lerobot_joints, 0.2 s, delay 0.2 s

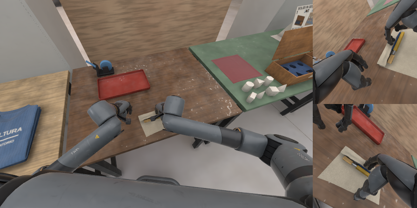R joints 36 37 -70 116 22 -74 58, 452 10 40, -15 -7 -99, 89 42 -16, 85, tips 17 -5 124, 28 97 125, 6 97 125, -13 41 67. L joints -11 41 -29 135 6 -72 41, 430 192 72, 0 0 -100, -100 9 0, 30, tips 17 -23 123, 26 -70 125, 6 -70 125, -13 -40 66. Torso joints 709. Base. Head 6 54. Camera 122 7 634, 58 6 -81, 10 -100 0
{"right_j1.pos": 36.1, "right_j2.pos": 36.9, "right_j3.pos": -69.5, "right_j4.pos": 115.9, "right_j5.pos": 22.4, "right_j6.pos": -74.4, "right_j7.pos": 57.8, "right_grip.pos": 89, "right_thumb_x.pos": 16.8, "right_thumb_y.pos": -4.6, "right_thumb_z.pos": 123.9, "right_index_x.pos": 28.2, "right_index_y.pos": 97.4, "right_index_z.pos": 125.0, "right_middle_x.pos": 5.6, "right_middle_y.pos": 96.9, "right_middle_z.pos": 124.7, "right_ring_x.pos": -13.1, "right_ring_y.pos": 40.7, "right_ring_z.pos": 66.8, "left_j1.pos": -11.2, "left_j2.pos": 41.2, "left_j3.pos": -29.3, "left_j4.pos": 135.2, "left_j5.pos": 5.5, "left_j6.pos": -71.9, "left_j7.pos": 41.2, "left_grip.pos": 32, "left_thumb_x.pos": 17.0, "left_thumb_y.pos": -23.2, "left_thumb_z.pos": 123.2, "left_index_x.pos": 25.6, "left_index_y.pos": -70.4, "left_index_z.pos": 124.9, "left_middle_x.pos": 5.6, "left_middle_y.pos": -69.8, "left_middle_z.pos": 124.6, "left_ring_x.pos": -13.1, "left_ring_y.pos": -40.0, "left_ring_z.pos": 66.4, "t1.pos": 709.1, "forward.pos": 0.0, "left.pos": 0.0, "turn_left.pos": 0.0, "pan.pos": 5.6, "tilt.pos": 54.5}

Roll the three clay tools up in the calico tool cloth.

{"right_j1.pos": 36.7, "right_j2.pos": 36.2, "right_j3.pos": -69.1, "right_j4.pos": 114.3, "right_j5.pos": 23.7, "right_j6.pos": -74.0, "right_j7.pos": 57.1, "right_grip.pos": 89, "right_thumb_x.pos": 17.0, "right_thumb_y.pos": -4.5, "right_thumb_z.pos": 123.9, "right_index_x.pos": 28.5, "right_index_y.pos": 97.7, "right_index_z.pos": 125.0, "right_middle_x.pos": 5.6, "right_middle_y.pos": 98.0, "right_middle_z.pos": 124.7, "right_ring_x.pos": -13.4, "right_ring_y.pos": 40.4, "right_ring_z.pos": 66.4, "left_j1.pos": -11.1, "left_j2.pos": 41.2, "left_j3.pos": -29.3, "left_j4.pos": 135.1, "left_j5.pos": 5.7, "left_j6.pos": -72.0, "left_j7.pos": 41.1, "left_grip.pos": 32, "left_thumb_x.pos": 17.1, "left_thumb_y.pos": -23.1, "left_thumb_z.pos": 123.8, "left_index_x.pos": 25.7, "left_index_y.pos": -69.6, "left_index_z.pos": 124.9, "left_middle_x.pos": 5.6, "left_middle_y.pos": -69.2, "left_middle_z.pos": 124.8, "left_ring_x.pos": -13.3, "left_ring_y.pos": -39.8, "left_ring_z.pos": 66.5, "t1.pos": 709.0, "forward.pos": 0.0, "left.pos": 0.0, "turn_left.pos": 0.0, "pan.pos": 5.5, "tilt.pos": 54.4}
